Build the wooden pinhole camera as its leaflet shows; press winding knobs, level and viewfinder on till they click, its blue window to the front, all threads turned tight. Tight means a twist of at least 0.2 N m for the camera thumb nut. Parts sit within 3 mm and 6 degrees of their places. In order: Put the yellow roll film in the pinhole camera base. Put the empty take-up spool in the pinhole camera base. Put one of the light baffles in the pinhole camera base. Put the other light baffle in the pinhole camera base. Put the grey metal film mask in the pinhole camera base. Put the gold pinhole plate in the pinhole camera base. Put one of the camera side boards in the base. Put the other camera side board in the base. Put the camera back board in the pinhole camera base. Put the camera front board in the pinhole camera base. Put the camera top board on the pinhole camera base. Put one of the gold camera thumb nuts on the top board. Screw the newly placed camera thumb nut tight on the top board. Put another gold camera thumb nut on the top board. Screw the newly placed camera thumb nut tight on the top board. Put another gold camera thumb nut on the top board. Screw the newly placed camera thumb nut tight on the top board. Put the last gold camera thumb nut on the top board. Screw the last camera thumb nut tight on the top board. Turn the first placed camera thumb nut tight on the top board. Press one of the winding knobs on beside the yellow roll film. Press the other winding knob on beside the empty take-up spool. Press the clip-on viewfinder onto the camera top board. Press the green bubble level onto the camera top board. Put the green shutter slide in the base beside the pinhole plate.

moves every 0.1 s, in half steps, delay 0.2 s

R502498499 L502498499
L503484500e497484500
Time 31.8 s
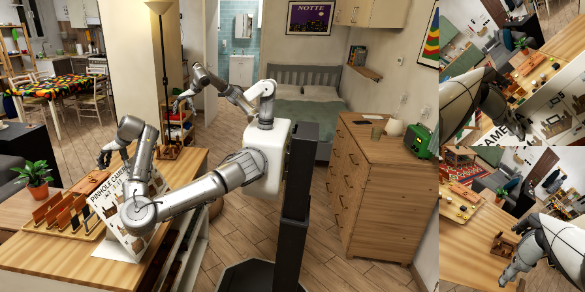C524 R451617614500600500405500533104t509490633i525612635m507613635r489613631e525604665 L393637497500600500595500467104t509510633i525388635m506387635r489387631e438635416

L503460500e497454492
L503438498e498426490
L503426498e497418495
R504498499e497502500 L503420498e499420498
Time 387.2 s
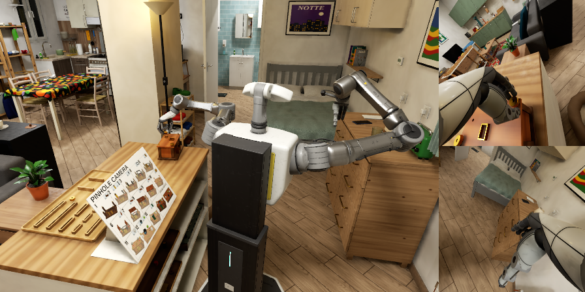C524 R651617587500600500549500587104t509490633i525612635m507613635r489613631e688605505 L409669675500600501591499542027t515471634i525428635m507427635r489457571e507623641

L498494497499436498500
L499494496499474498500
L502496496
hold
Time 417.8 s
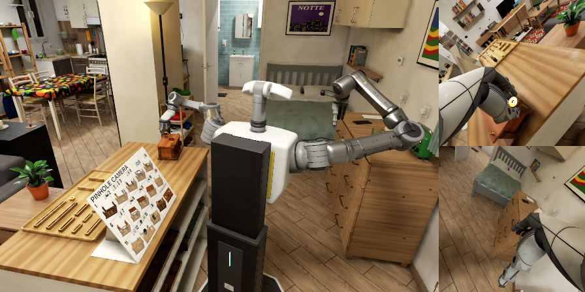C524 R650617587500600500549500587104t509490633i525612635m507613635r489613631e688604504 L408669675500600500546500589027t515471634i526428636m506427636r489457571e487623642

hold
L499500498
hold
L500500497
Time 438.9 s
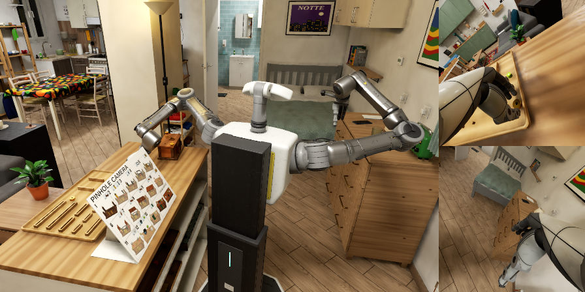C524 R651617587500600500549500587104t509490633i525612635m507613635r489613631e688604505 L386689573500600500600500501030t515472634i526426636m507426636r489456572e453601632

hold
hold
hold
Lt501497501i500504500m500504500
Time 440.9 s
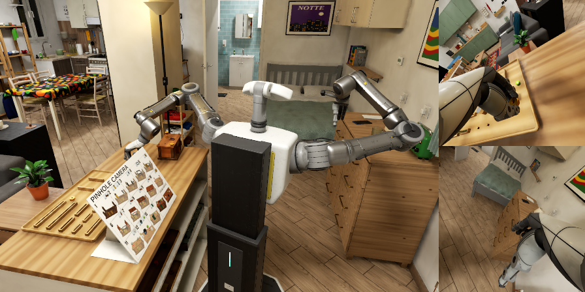C524 R651617587500600500549500587104t509490633i525612635m507613635r489613631e688604505 L386670573500600500600500501016t516466634i526435635m507433636r489456564e458593632

L499472498t501483495r500499498
Lt501483495
Lt501483495r500499499
Lt501483495
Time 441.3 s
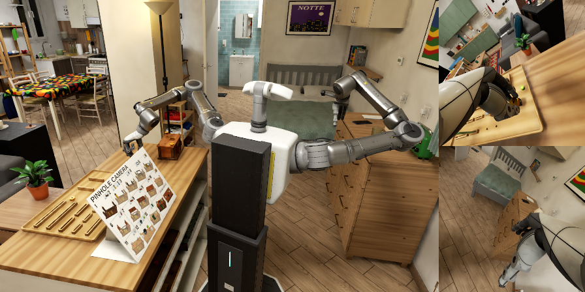C524 R651617587500600500549500587104t509490633i525612635m507613635r489613631e688604505 L386660573500600500600500501016t516466634i526435635m507433636r489454561e462589633

Lt501483495i498508498
Lt501483495
L499500496t501483494
Lt501483494i499508497
Lt500488496i499506498m499507497
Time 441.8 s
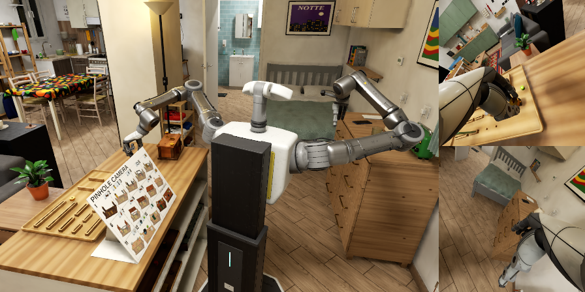C524 R651617587500600500549500587104t509490633i525612635m507613635r489613631e688604505 L386660573500600500600500501016t516466634i525435636m507433636r489454560e462589633

Lt500488497
Lt500488497
L502500503500498500500t500487496i499505498
L514500527500492500500t500487496
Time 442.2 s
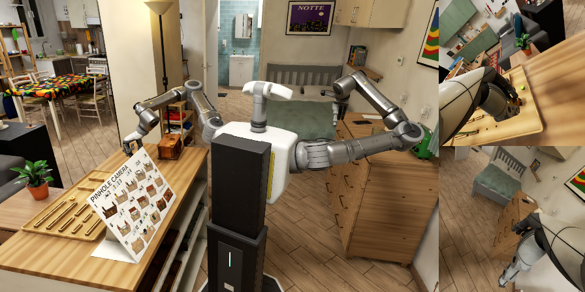C524 R651617587500600500549500587104t509490633i525612635m507613635r489613631e688604505 L386660573500600500600500501016t516467634i526435635m507433636r489454560e461589633

L526498555500486500500t500487496
L540496585500478500500t500487496i499506498
L545496600500474500500t500485496i499507498m500508497
L549498605500472500500t500483495i499508498m500509497
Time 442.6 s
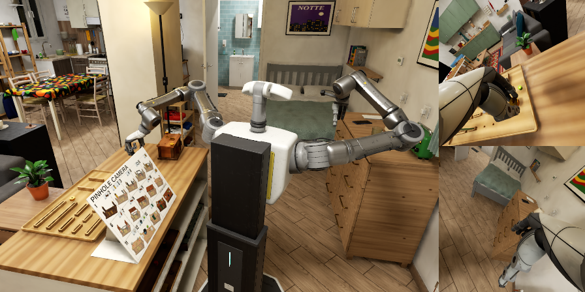C524 R650617587500600500549500587104t509490633i525612635m507613635r489613631e688604505 L388661578500600500600500507017t516466634i526434635m507433635r489454560e470590635

L547498606500472500500t501483495
L547500606500470500500t500483494m500509496
L547500606500470500500t500483495
L547500606500470500500t500483495i498508497
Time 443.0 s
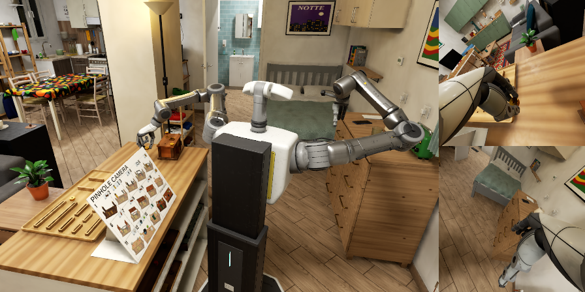C524 R651617587500600500549500587104t509490633i525612635m507613635r489613631e688604505 L398660599500600500597500525016t516466634i526435635m507433636r489454560e497597640

L546500607500472500500t500483495
L544500606502472499500t500483495m499509496
L544498606502472499500t500482495
L546498604502470499500t500482495e520532493
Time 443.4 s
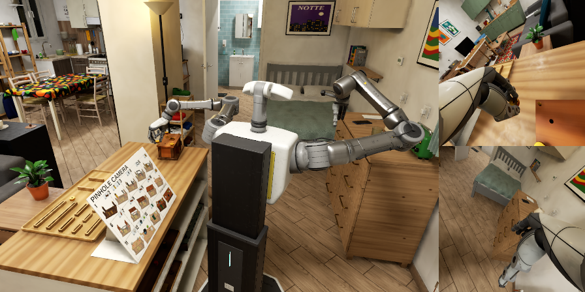C524 R651617587500600500549500587104t509490633i525612635m507613635r489613631e688604505 L408660622499600500589501545016t516466634i526435635m507433635r489454560e516614639

L547498606502470499500t500482495e508520497
L546498607503472498500t500482495e496510501
L546498607503472498500t500482494e486498505
L544496606503472498500t500482494e472494509
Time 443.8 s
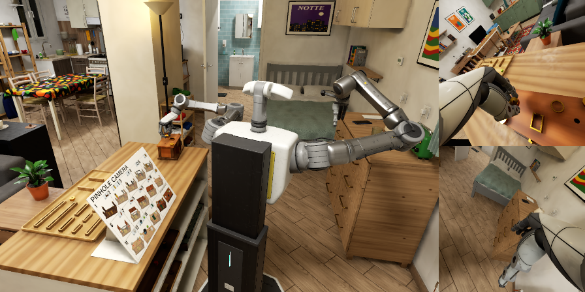C524 R651617587500600500549500587104t509490633i525612635m507613635r489613631e688604505 L418661644499600499578501562016t516466634i526435635m507433635r489454560e522623637

L544498601502472496500t500482494e464490511
L534502584502478496500t500483494e462490509
L525510560503484498500t500483494e466494511
L512514531503490498500t500483495e479500505
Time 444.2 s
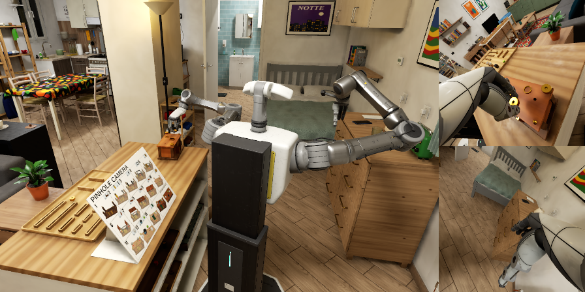C524 R651617587500600500549500587104t509490633i525612635m507613635r489613631e688604504 L428661665499600499564502576016t516466634i526435635m507433635r489454560e518623639

L504516509t500483495e490504502
L497510500t500483495
Lt500482495
Lt500482495
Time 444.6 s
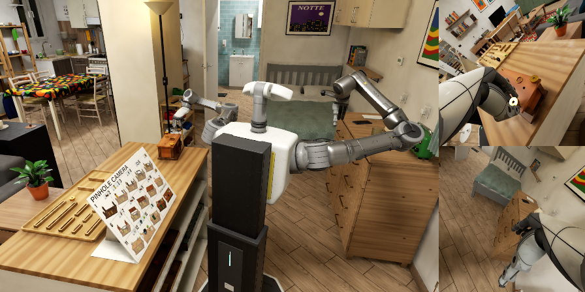C524 R651617587500600500549500587104t509490633i525612635m507613635r489613631e688604505 L431664674499600499558501582016t516466634i526435635m507434635r489454560e513623640

Lt500482495
Lt500482495
Lt500482495
Lt500482494
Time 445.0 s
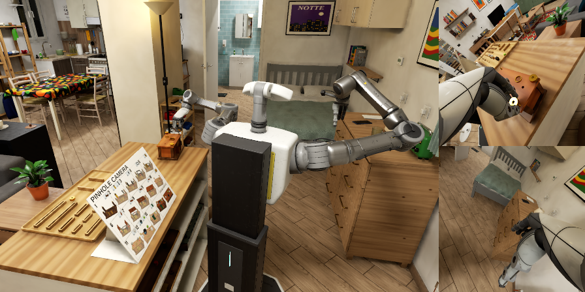C524 R651617587500600500549500587104t509490633i525612635m507613635r489613631e688604505 L431665674500600500558500581016t516466634i526435635m507433635r489454560e513623640

L499496498t500482494
Lt500482494
Lt499483494
Lt499483495
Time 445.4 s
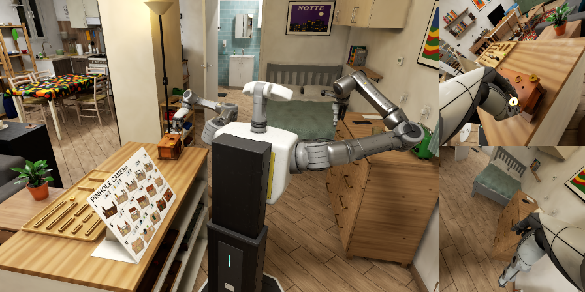C524 R651617587500600500549500587104t509490633i525612635m507613635r489613631e688604505 L431665674500600500558500581016t516466634i526435635m507433635r489454560e513623640

Lt499483495
L499500496t499482495
L500502493t499482494
L499506491t499482494
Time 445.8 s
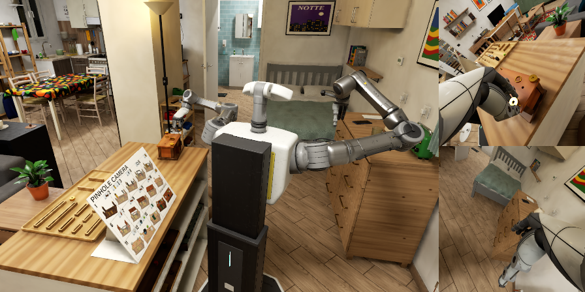C524 R651617587500600500549500587104t509490633i525612635m507613635r489613631e688604505 L431664674500600500558500581016t516466634i526435635m507434635r489454560e513623640

L498508494t499482494
L499508496t499483495
L500504497t499483495
L500502497t499483494
